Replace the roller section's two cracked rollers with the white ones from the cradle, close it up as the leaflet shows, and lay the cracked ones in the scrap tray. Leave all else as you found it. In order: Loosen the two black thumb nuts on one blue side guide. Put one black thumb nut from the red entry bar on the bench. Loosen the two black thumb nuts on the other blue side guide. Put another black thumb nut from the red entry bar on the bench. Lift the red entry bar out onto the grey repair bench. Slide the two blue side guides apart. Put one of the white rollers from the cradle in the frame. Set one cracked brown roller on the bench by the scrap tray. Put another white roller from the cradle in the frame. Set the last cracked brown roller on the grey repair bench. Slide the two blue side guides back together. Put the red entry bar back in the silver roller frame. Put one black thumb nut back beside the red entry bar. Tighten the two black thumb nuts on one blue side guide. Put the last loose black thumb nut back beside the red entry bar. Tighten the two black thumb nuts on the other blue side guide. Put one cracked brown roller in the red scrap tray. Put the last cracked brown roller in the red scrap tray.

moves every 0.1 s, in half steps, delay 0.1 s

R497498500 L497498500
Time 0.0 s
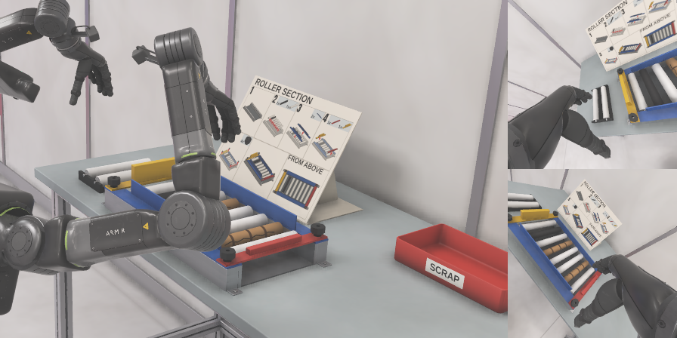C520 R481621625500600500554500584096t515488623i521606624m504606625r487607622l472604602e481635560 L411626716500600500446500416096t515512623i521394624m504394625r487393622l472396602e326610710

R495488496 L495488496e507502504
R492472494501500498500e497478495 L494470495501500498500e511496506
R492456494e497464495 L492454494e512486505
R494456498e498460496 L495456496e512480502
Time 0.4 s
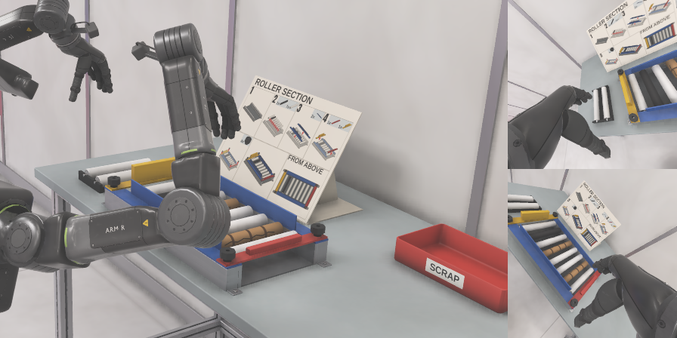C520 R480618624500600500554500584096t515488623i521606624m504606625r487607622l472604602e480633559 L411622716501600500446501416096t515512623i521394624m504394625r487393622l472396602e327609710

R499472502e502472501 L499474502e513488503
R504492508499500502500 L502496507499500502500e512506507
hold
L501504506
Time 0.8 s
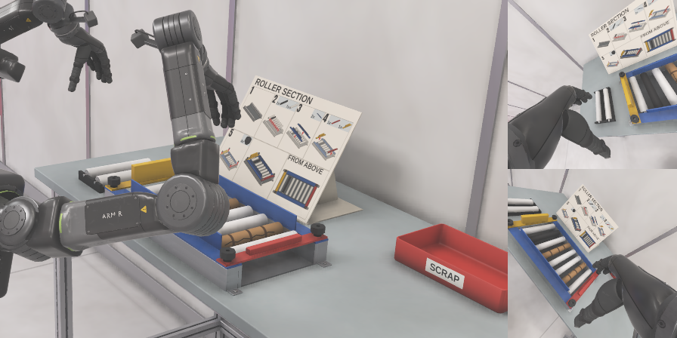C520 R481614624500600500554500584096t515488623i521606624m504606625r487607622l472604602e480627559 L411618716500600500446500416096t515512623i521394624m504394625r487393622l472396602e329607711

hold
hold
hold
B503498495
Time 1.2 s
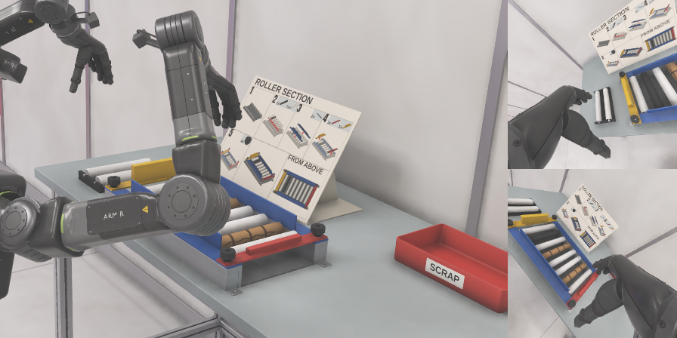C520 R481614625500600500554500584096t515488623i521606624m504606625r487607622l472604602e481628560 L411618716500600500446500416096t515512623i521394624m504394625r487393622l472396602e329608711

L497498500 B511491482
B521482464
B531474448
B537467437
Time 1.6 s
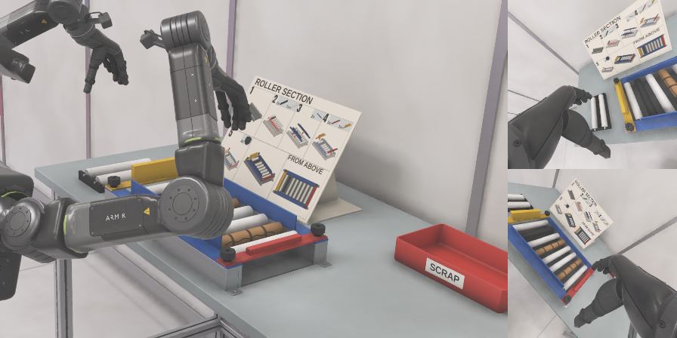C520 R488613618500600500560500580096t515488623i521606624m504606625r487607622l472604602e484628555 L424618714501600500441500419096t515512623i521394624m504394625r487393622l472396602e340608714

B540464432
B540464431
B536468437
B530474448
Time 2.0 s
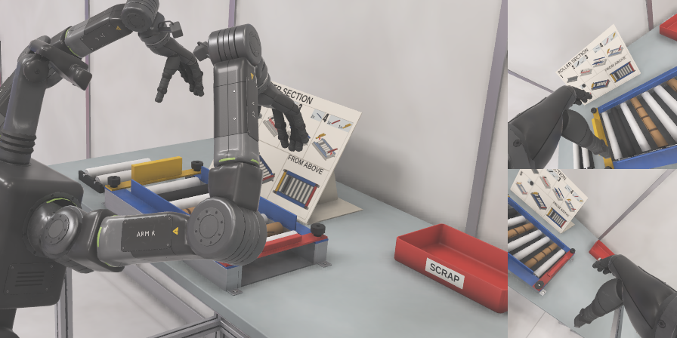C520 R512614596499600500574500567096t515488623i521606624m504606625r487607622l472604602e494628535 L469619702500600500427500432096t515512623i521394624m504394625r487393622l472396602e382608718

B521482465
B510492483
hold
hold
